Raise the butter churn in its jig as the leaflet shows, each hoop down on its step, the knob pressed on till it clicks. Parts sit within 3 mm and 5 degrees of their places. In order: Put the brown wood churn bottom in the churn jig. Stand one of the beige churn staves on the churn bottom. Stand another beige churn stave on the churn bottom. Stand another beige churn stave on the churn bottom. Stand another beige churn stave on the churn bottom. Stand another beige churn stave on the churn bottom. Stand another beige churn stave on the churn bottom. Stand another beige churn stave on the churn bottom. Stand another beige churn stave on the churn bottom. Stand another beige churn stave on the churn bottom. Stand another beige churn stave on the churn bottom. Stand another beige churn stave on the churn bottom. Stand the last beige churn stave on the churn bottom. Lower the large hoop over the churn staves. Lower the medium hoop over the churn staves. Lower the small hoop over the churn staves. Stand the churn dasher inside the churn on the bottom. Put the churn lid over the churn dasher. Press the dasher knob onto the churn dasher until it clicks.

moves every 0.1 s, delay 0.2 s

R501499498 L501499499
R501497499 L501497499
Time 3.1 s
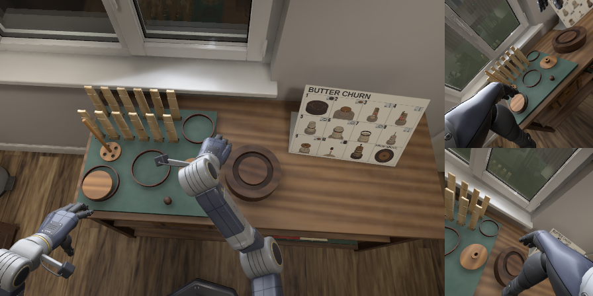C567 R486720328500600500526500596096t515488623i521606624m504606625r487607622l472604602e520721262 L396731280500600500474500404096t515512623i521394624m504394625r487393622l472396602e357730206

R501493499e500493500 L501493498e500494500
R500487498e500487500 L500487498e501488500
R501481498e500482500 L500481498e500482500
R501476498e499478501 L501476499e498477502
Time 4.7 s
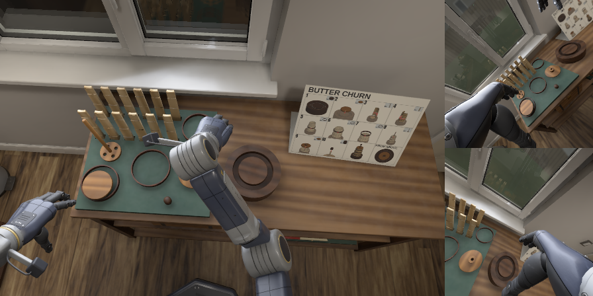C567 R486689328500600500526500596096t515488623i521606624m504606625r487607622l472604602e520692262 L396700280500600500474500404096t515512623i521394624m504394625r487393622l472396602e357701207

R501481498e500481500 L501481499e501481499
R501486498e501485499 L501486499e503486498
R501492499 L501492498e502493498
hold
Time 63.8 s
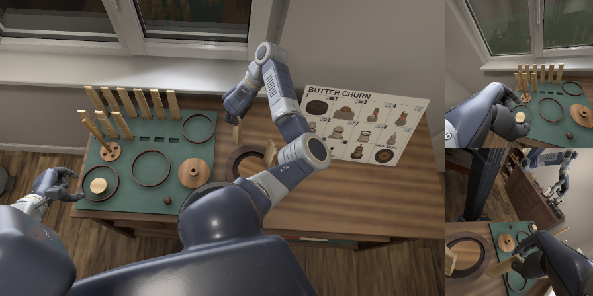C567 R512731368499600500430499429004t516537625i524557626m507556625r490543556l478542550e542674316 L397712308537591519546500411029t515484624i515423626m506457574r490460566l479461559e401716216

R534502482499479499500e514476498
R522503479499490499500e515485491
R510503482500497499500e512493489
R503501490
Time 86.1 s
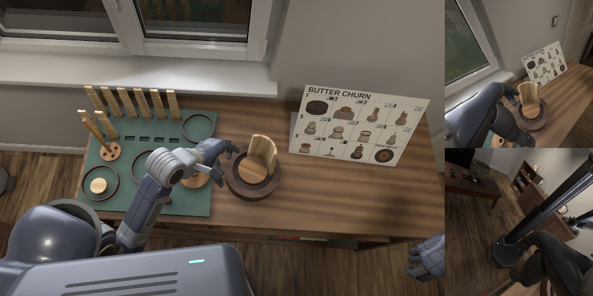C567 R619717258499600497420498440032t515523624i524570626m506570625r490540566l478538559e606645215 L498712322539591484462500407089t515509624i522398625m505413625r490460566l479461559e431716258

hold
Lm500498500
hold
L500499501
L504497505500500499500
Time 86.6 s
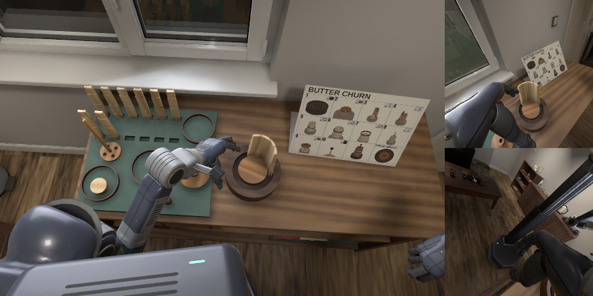C567 R619717258499600497420498440032t515523624i524570626m506570625r490540566l478538559e606645215 L498712322539591484462500407096t515512623i523394624m507394625r490460566l479461559e431716258

L507495509500501498500
L510494513501501497500
L512492518501501497500
L514490522501502498500e510498530
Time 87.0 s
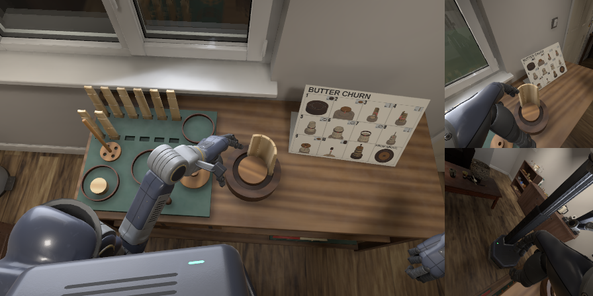C567 R619716258499600497420498440032t515523624i524570626m506570625r490540566l478538559e606645215 L501711324540590484461500408096t515512623i523394624m507393626r490460566l479461559e433716261

L513488527502502498500e507496536
L511487532503501498500e505494538
L509485536503501499500e504491541
L504485540503501501500e501486545
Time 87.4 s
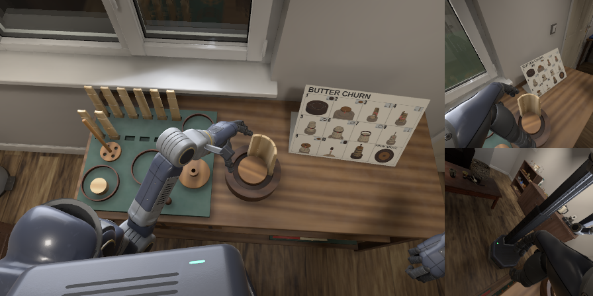C567 R619717258499600497420498440032t515523624i524570626m506570625r490540566l478538559e606645215 L507707334542589484459503409096t515512623i523394624m507393626r490460566l479461559e437715273

L498485543504500503500e495483546
L492485546504498505500e490479547
L484486548504497507500e484475546
L475487550503496508500e479471543
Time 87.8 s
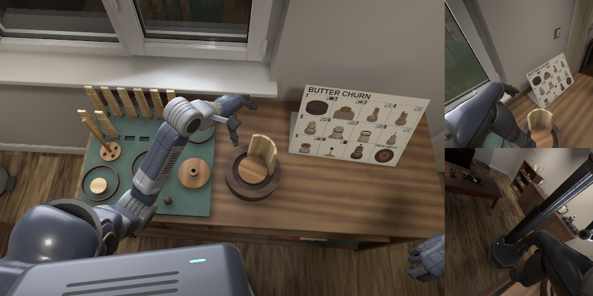C567 R619717258499600497420498440032t515523624i524570626m506570625r490540566l478538559e606645214 L510701351541591488458507410096t515512623i523394624m507393626r490460566l479461559e437710292

L467488550503494509500e475469539
L459488549503493510500e471467534
L452489547502492510500e469465529
L447489544501490510500e468464523
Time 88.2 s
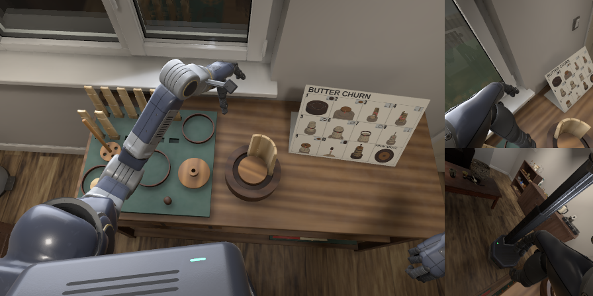C567 R619717258499600497420498440032t515523624i524570626m506570625r490540566l478538559e606645214 L500696374529595494463506407096t515512623i523394624m507393626r490460566l479461559e428697311

L444489539501489510500e469465518
L443489534501489509500e471467513
L444489528500490509500e473469509
L449489522500491508500e477472506
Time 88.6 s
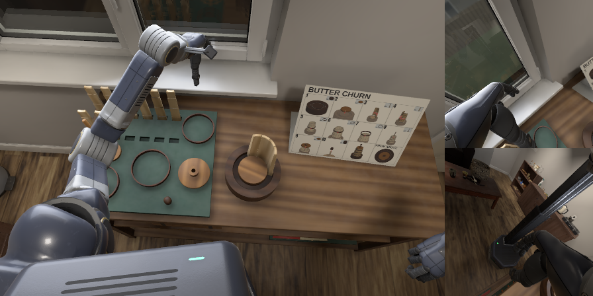C567 R619716258499600497420498440032t515523624i524570626m506570625r490540566l478538559e606645214 L477691393514599499475502403096t515512623i523394624m507393626r490460566l479461559e415682322

L456490517500492506500e482478503
L465492512500493504500e486482502
L475494507500495503500e491487501
L486496503501497502500e496493501
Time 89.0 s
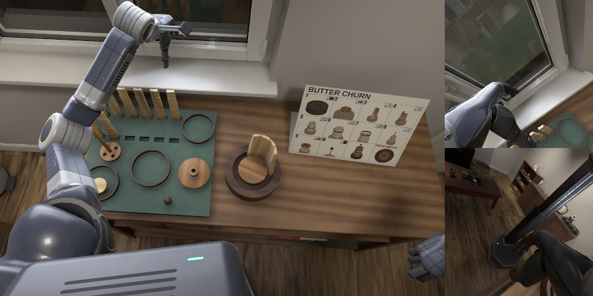C567 R618716258499600497420498440032t515523624i524570626m506570625r490540566l478538559e606645214 L455687404503600500489500401096t515512623i523394624m507393626r490460566l479461559e404670324

L495498500
hold
L499499499500500500500
hold
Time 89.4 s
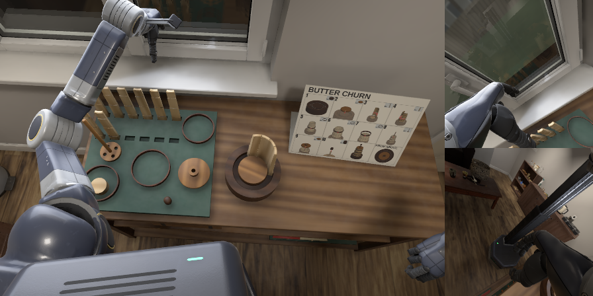C567 R618716258499600497420498440032t515523624i524570626m506570625r490540566l478538559e606645214 L448686407500600500494500400096t515512623i523394624m507393626r490460566l479461559e401667324

hold
R499500499 L500501499
R499505499e500507502 L500506499e502505501
R499513499e500514502 L499513499e501513501
R499520499e500521503 L499520499e501520501
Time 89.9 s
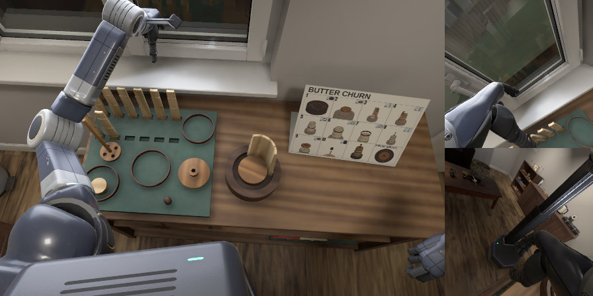C567 R618717258499600497420498440032t515523624i524570626m506570625r490540566l478538559e606646214 L448687407500600500494500400096t515512623i523394624m507393626r490460566l479461559e401668324

R499525500e500524503 L499525499e501524500
R499526500e500525503 L499526499e502524500
R499522499e500522502 L499522499e501521500
R499519498e500520502 L499519498e501519501
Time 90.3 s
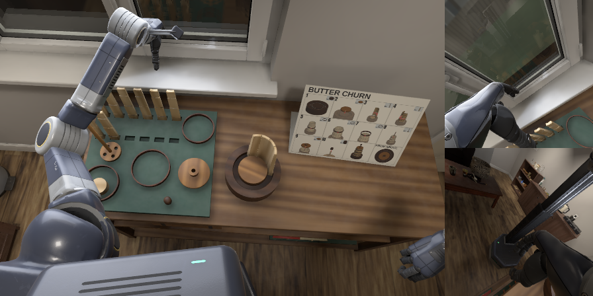C567 R618727258499600497420498440032t515523624i524570626m506570625r490540566l478538559e606653215 L448696407500600500494500400096t515512623i523394624m507393626r490460566l479461559e401675324

R499519498e500520502 L499519498e501519501
R499518499e500520502 L499518499e502519502
R500518499e500520502 L499518499e502519502
R500515499e500518501 L499515499e502517502
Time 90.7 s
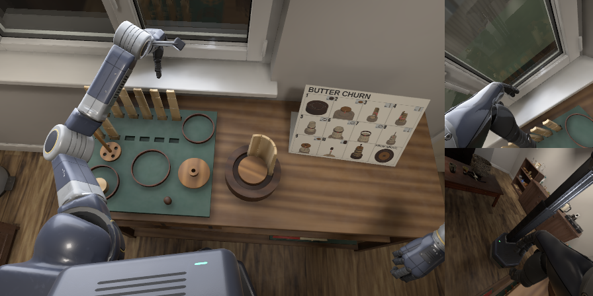C567 R618736258499600497420498440032t515523624i524570626m506570625r490540566l478538559e606662215 L448705407500600500494500400096t515512623i523394624m507393626r490460566l479461559e401684324

R499509499e500512501 L499509499e501511502
R499502499
hold
hold
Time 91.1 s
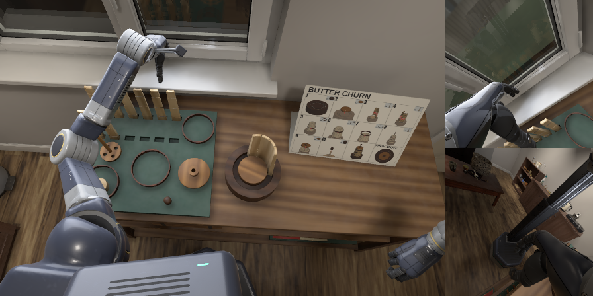C567 R619741258499600497420498440032t515523624i524570626m506570625r490540566l478538559e606669214 L448711407500600500494500400096t515512623i523394624m507393626r490460566l479461559e401691324

hold
hold
R493495505500510500500 L500509499t500494501i500505501m500503500
R487489511500520500500 L500519499t500485501i500514501m500511500
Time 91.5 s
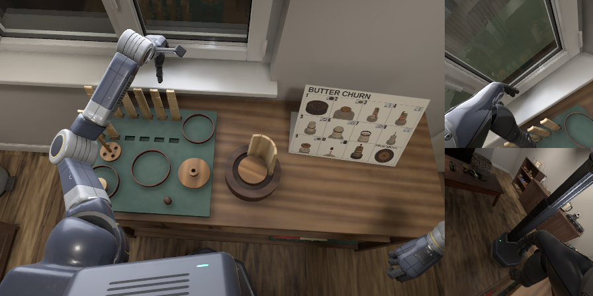C567 R619741258499600497420498440032t515523624i524570626m506570625r490540566l478538559e606669214 L448710407500600500494500400096t515512623i523394624m507393626r490460566l479461559e401691324

R483484515501527500500 L499530499t500485501i500515501m500512500
R481482517501532499500e498499486 L499540499t500487500i501512500m500511500
R480481518501534499500e497497482 L499545499t500488500i501511500m500512500
R480481518501534500500e497496482 L500544499t500486500i500512500m500512500
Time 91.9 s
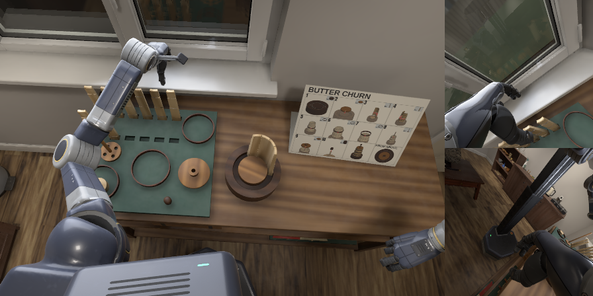C567 R613736263499600498405498468032t515523624i524570626m506570625r490540566l478538559e605670212 L448721407500600500494500400077t515498624i523408625m506404626r490460566l479461559e401696322

R480481518501534500500e495495478 L500534499500500500500t500485500i500512500m500512500
R480480519501535500500e494495477 L500522499t500488500i500512500m500512500
R480480519501535500500e493495477 L499511498t500492500i500505500m500512500
R480480518501534500500e493492478 L499503499t500499500i500505500m500507500
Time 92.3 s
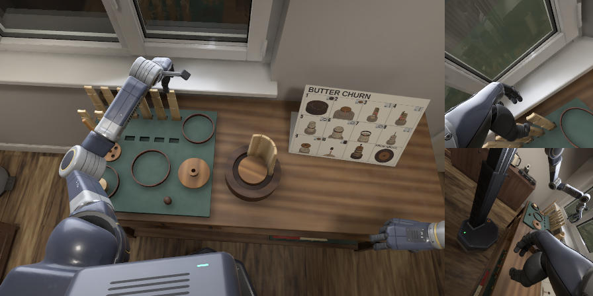C567 R605728272499600499402499519032t515523624i524570626m506570625r490540566l478538559e604668203 L448737407500600500494500400047t515482624i524422625m506418626r490460566l479461559e402705318

R480481518500534499500e492488479 Lt500498500i500504500m500506500
R480482518500533499500e492483482 L499500499t500498499m500502499
R482484516501529499500e493481487 Lt501488497i499507499m500506498r500499498l500499498
R485486513501524500500e494482490 Lt500497499i500502499m500503499r500499500l500499500
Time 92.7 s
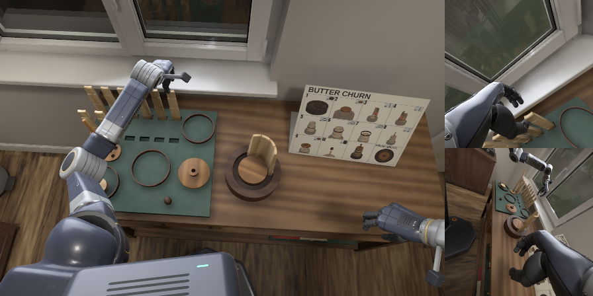C567 R596720280500600499424500565032t515523624i524570626m506570625r490540566l478538559e600664193 L448739407500600500494500400034t515477624i524429626m506428626r490460566l479461559e402705317

R491492507501514500500 Lt500492499i499505499m500505499r500500498l500500498
R496498501 Lt499506502i500497501m500498501r500500501l500500501
R499500499500501500500 Li500497501m500498501
hold
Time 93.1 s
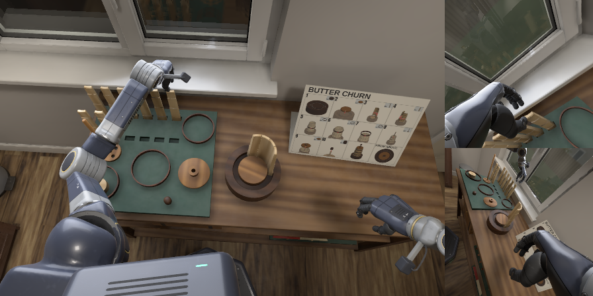C567 R591715285500600500445500584032t515523624i524570626m506570625r490540566l478538559e598657189 L448739407500600500494500400022t516470623i523434625m506433624r490459565l478461558e402706317

Lr500500501
hold
R499499499
hold
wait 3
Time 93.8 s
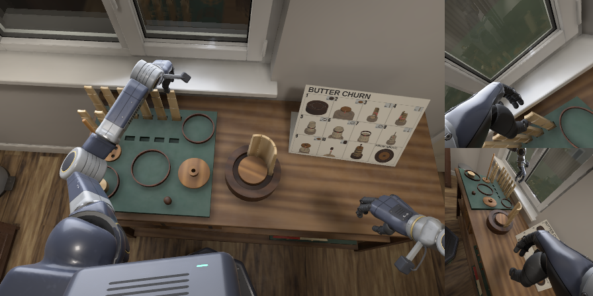C567 R591715285500600500446500584032t515523624i524570626m506570625r490540566l478538559e598656189 L448739407500600500494500400031t515476625i523430626m506430625r490460566l478460559e402706317

hold
R501500498
hold
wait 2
L500508499
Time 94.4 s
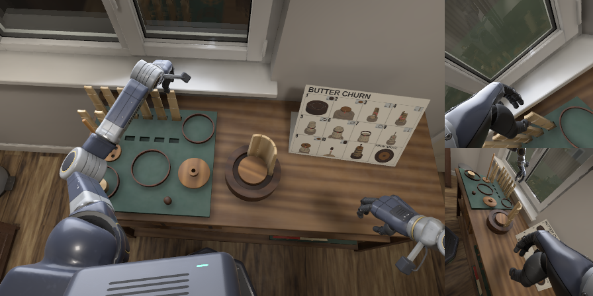C567 R592716285500600500446500584032t515523624i524570626m506570625r490540566l478538559e598657189 L448739407500600500494500400031t515476625i523430626m506430625r490460566l478460559e402706317

L500518500
L500523500
L500523500
L499522499500499500500e503505498
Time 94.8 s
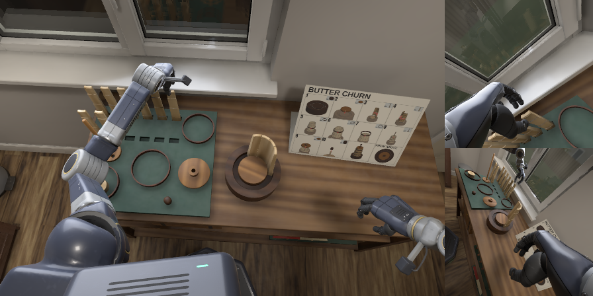C567 R592716285500600500446500584032t515523624i524570626m506570625r490540566l478538559e598657189 L448744407500600500494500400031t515476625i523430626m506430625r490460566l478460559e403707316

L499517499
L499509499
hold
hold
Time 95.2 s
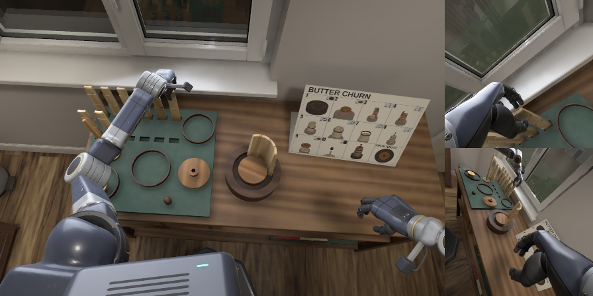C567 R592716285500600500446500584032t515523624i524570626m506570625r490540566l478538559e598657189 L448753407500600500495500400031t515476625i523430626m506430625r490460566l478460559e404710315

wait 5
Lt500494500i500506500m500505500
hold
Lt500494500i500506500m500505500
Lt500495500i500506500m500505500
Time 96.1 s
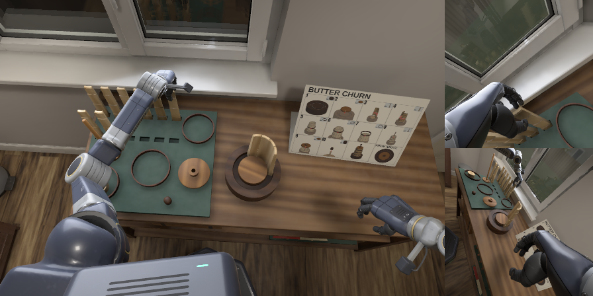C567 R592716285500600500446500584032t515523624i524570626m506570625r490540566l478538559e598657189 L448753407500600500495500400026t515474625i523433626m506432625r490460566l478460559e404710315

Lt500495500i500506500m500505500
Lt500495500i500506500m500505500
Lt500495500i500506500m500505500
Lt500495500i500506500m500505500
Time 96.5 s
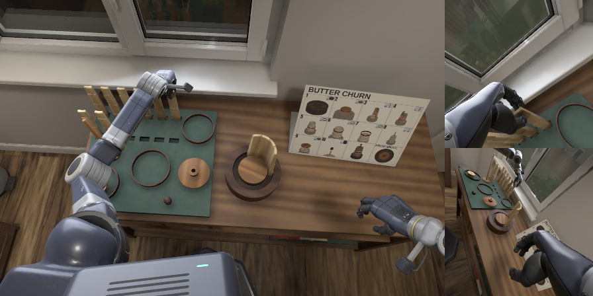C567 R592716285500600500446500584032t515523624i524570626m506570625r490540566l478538559e598657189 L448753407500600500495500400013t515467625i524440626m506439625r490460566l478460559e404710315

Lt500499499i500501499m500505500
Lt500497499i500503499m500501500
Lt501488496i499506498m500503498r500500499l501500499
Lt502479493i498510497m499506496r500500497l501500497
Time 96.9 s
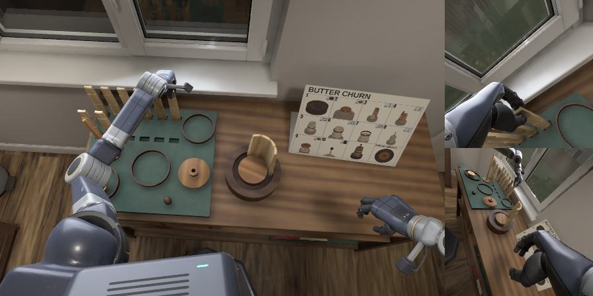C567 R592716285500600500446500584032t515523624i524570626m506570625r490540566l478538559e598657189 L448753407500600500495500400008t515466625i524444626m507443626r490460566l478460559e404710315

Lt503474490i497512495m499510494
Li497512495r500500497
Li497513495m499511495r500500497l500500498
Ll500500498
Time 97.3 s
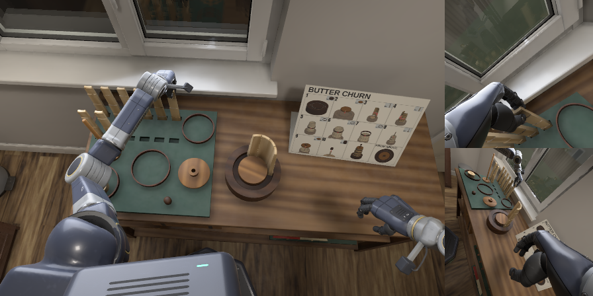C567 R592716285500600500446500584032t515523624i524570626m506570625r490540566l478538559e598657189 L448753407500600500495500400005t514464624i524445626m506443625r490460563l479460557e404710315

Lr500500497l500500498
Lr500500497l500499498
hold
Lr500499497l500499498
hold
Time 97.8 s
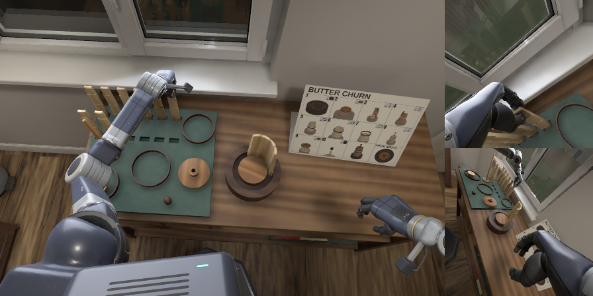C567 R592716285500600500446500584032t515523624i524570626m506570625r490540566l478538559e598657189 L448753407500600500495500400005t514464624i523445626m506443625r491460560l479460554e404710315

hold
L500492499r499499499l500499498
L500483499
L500475499
L500470498500501500500r500499499
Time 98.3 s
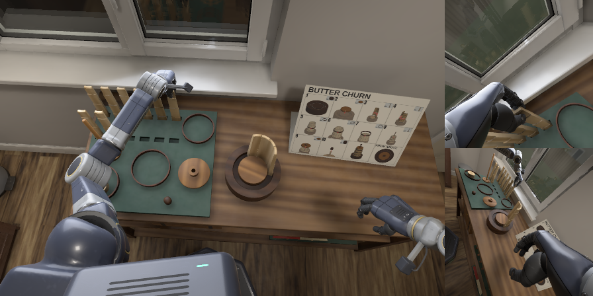C567 R592716285500600500446500584032t515523624i524570626m506570625r490540566l478538559e598657189 L449752407500600500495500400005t514464624i523445626m506443625r490459557l478459552e404710315

L502461496500504500500
L505457492500508501500e493482509
L514466486500518500500e492486505
L522481479500527500500e494495500
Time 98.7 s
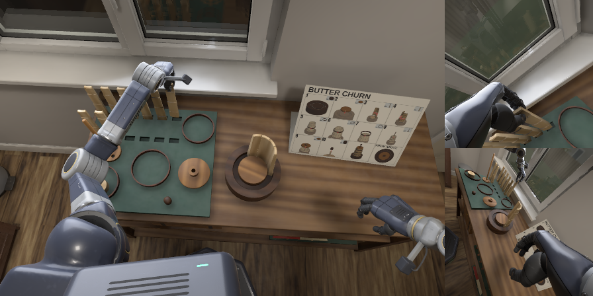C567 R592716285500600500446500584032t515523624i524570626m506570625r490540566l478538559e598657189 L450737406500600500491500400005t514464624i523445626m506443625r490458556l478458551e402704318

L525492477500531500500e496500498
L526499477499532500500
L526501477499533500500
L526501477500533499500
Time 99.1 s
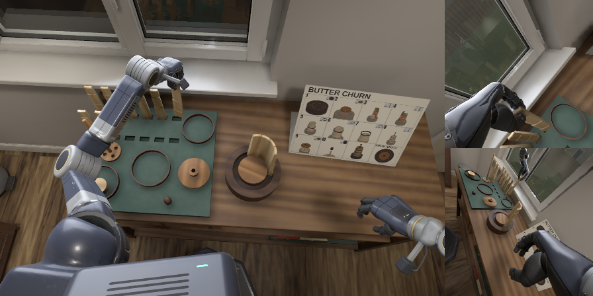C567 R592716285500600500446500584032t515523624i524570626m506570625r490540566l478538559e598657189 L458729399499600501458500409005t514464624i523445626m506443625r490458556l478458550e400703318

L525500477500532499500
L525500476499532500500
L526500476500532500500e511495509
L526500477500532499500e513493511
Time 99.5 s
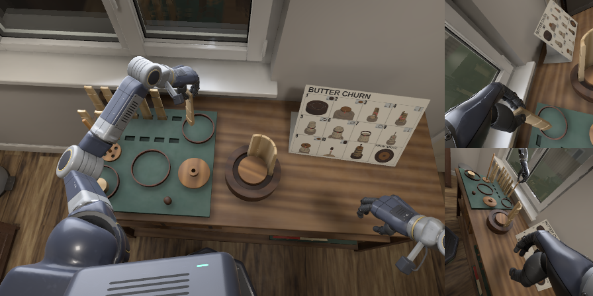C567 R592716285500600500446500584032t515523624i524570626m506570625r490540566l478538559e598657189 L469730389499600501420500440005t514464624i523445626m506443625r490458556l478458550e401704318

L526500477500532500500e517493512
L526501477500532500500e521493513
L526501477499532500500e523492513
L526500477499532500500e526490514
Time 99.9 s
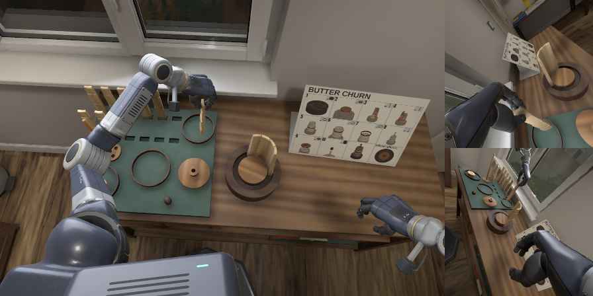C567 R592716285500600500446500584032t515523624i524570626m506570625r490540566l478538559e598657189 L481730379499600501401500484005t514464624i523445626m506443625r490458556l478458550e407701322

L526500477500533500500e529490513
L525500477500533499500e531489512
L525500476500532499500e534488512
L526500477500531500500e537487510
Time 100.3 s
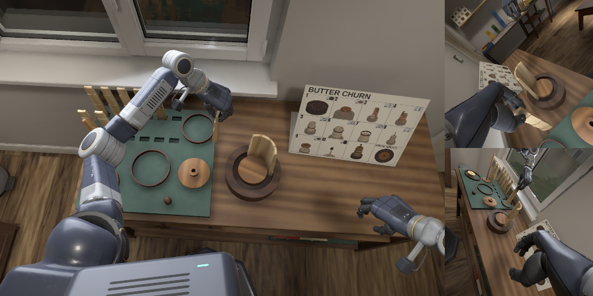C567 R592716285500600500446500584032t515523624i524570626m506570625r490540566l478538559e598657189 L493731370500600501406499533005t514464624i523445626m506443625r490458556l478458550e418697328

L529501478500528500500e540487508
L531502480500524500500
L527504486500514500500
L521504493500505500500
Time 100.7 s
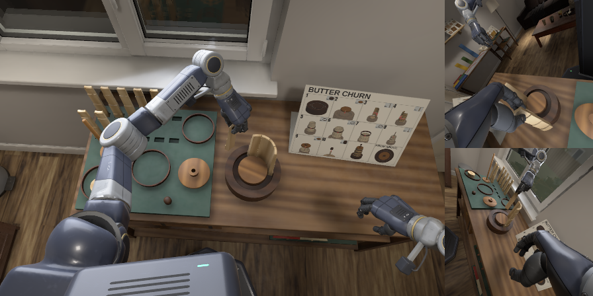C567 R592716285500600500446500584032t515523624i524570626m506570625r490540566l478538559e598657189 L505731360500600500431500572005t514464624i523445626m506443625r490458556l478458550e433692332

L511502498
hold
hold
hold
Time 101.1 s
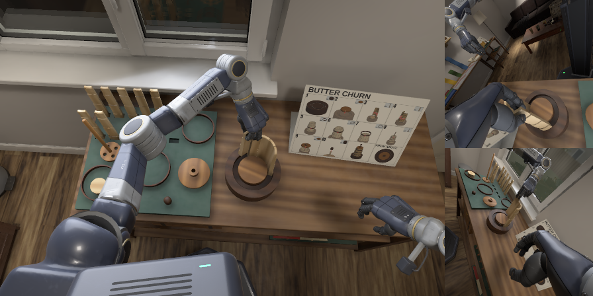C567 R592716285500600500446500584032t515523624i524570626m506570625r490540566l478538559e598657189 L515733356500600500441500581005t514464624i523445626m506443625r490458556l478458550e444690332

hold
hold
hold
hold
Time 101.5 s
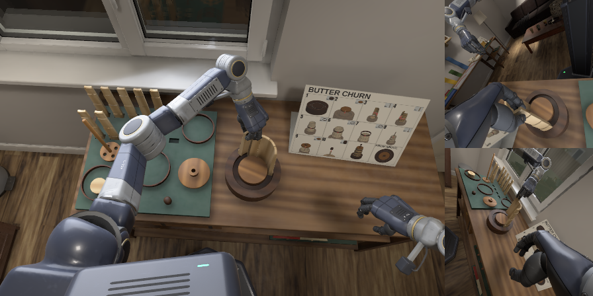C567 R592716285500600500446500584032t515523624i524570626m506570625r490540566l478538559e598657189 L515733356500600500440500580005t514464624i523445626m506443625r490458556l478458550e444690332

hold
hold
hold
L497500499
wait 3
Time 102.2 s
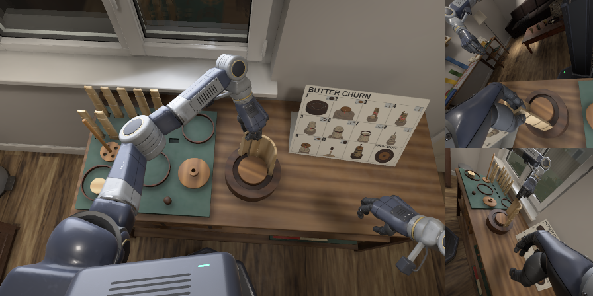C567 R592716285500600500446500584032t515523624i524570626m506570625r490540566l478538559e598657189 L515733356500600500440500580005t514464624i523445626m506443625r490458556l478458550e443690332

L499503497500497501500
L499506495499495501500
L499508495498496500500
L499508497
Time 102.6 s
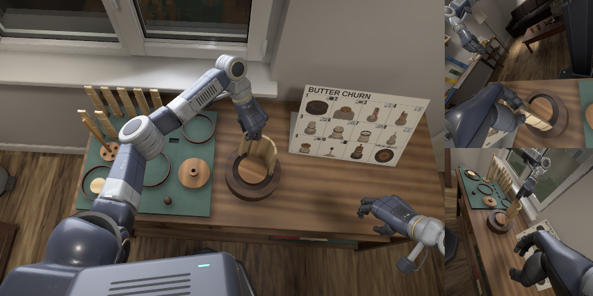C567 R592716285500600500446500584032t515523624i524570626m506570625r490540566l478538559e598657189 L515734356500600500439500579005t514464624i523445626m506443625r490458556l478458550e443691332

L499507499499501500500
L500507499499503500500
L501506500500505499500
L501505502500506499500
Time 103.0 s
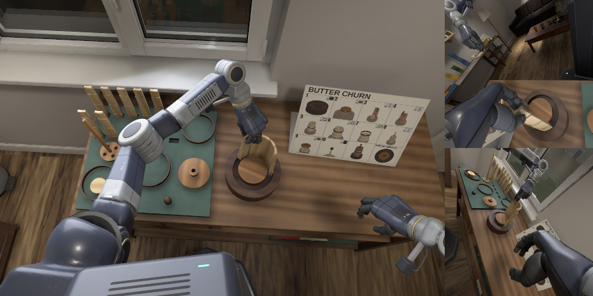C567 R592716285500600500446500584032t515523624i524570626m506570625r490540566l478538559e598657189 L515737355499600498437501578005t514464624i523445626m506443625r490458556l478458550e443693331

L500504502500507500500
L500504501500506500500
L499504501
L498504500
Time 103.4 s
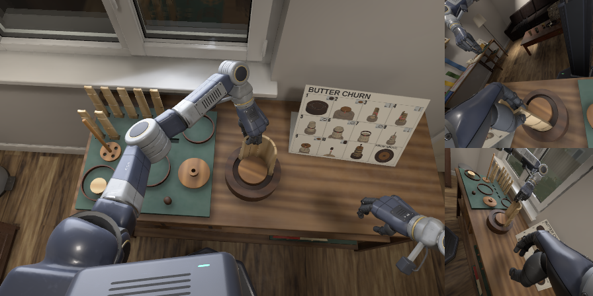C567 R592716285500600500446500584032t515523624i524570626m506570625r490540566l478538559e598657189 L516740356500600497444502583005t514464624i523445626m506443625r490458556l478458550e447692331

L498503499
L498501499501500500500
hold
hold
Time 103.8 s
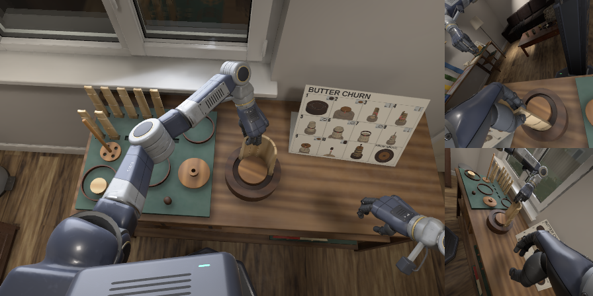C567 R592716285500600500446500584032t515523624i524570626m506570625r490540566l478538559e598657189 L516742356500600497446502584005t514464624i523445626m506443625r490458556l478458550e449692331

Lt503482494i498510496m500508496
L498499499t501494498i499503499m500503499
Lt500501500i500499500m500499500
L498497499t500502500i500498500m500498500
L498488499t500503500i500497500m500496500
L498477500500499500500t500504500i500496500m500496500
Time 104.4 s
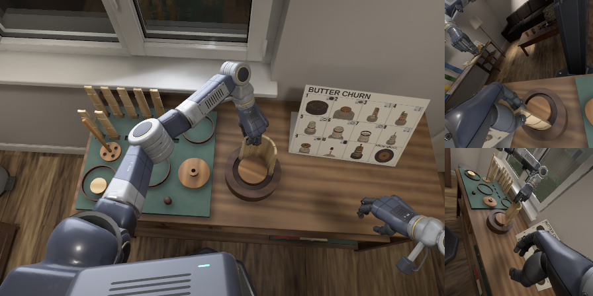C567 R592716285500600500446500584032t515523624i524570626m506570625r490540566l478538559e598657189 L516742356499600498446502584008t514466625i523443626m506442625r490458556l478458550e449692331

L492472503500494500500t501511500i500487500m500489500r500500503l500502504e488490505
L483473508500487500500t501509500m500490500r500501504l500501503
L472484515500478500500m500493500r500502507l501502506
L463495521500470499500i500497499r500501504l501501503
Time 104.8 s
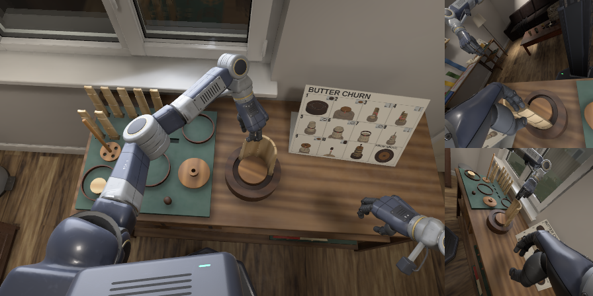C567 R592716285500600500446500584032t515523624i524570626m506570625r490540566l478538559e598657189 L514732357499600498441501580023t514473625i523435626m506435625r490458557l478459552e446689332

L459500523500466499500r500500504l500500502
L459500523500466500500r500500502l500500502e453514489
L460500523500466500500r500500502e457511487
L461501523500466500500r500500502e463512485
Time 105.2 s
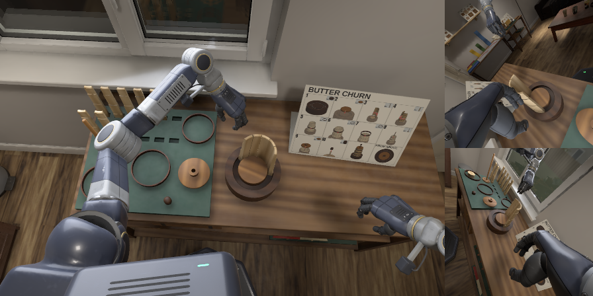C567 R592716285500600500446500584032t515523624i524570626m506570625r490540566l478538559e598657189 L498730367501600498411502546032t515477625i523430625m506430625r490459563l478460556e427695331

L461502523501466500500r500500502l500500502e467512483
L460503523501466501500e470510483
L460503523500466501500r500501501
L460503524500466500500l501500501
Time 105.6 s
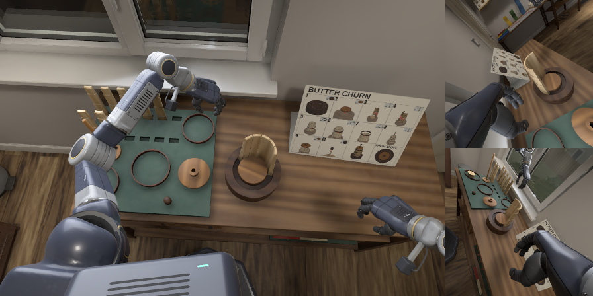C567 R592716285500600500446500584032t515523624i524570626m506570625r490540566l478538559e598657189 L479731379501600499401501490032t515477625i523430625m506430625r490459566l478461559e406701322

L460503524501466500500
L461503523501466501500
L461504522500466501500e487502490
L461504522500466501500e489500492
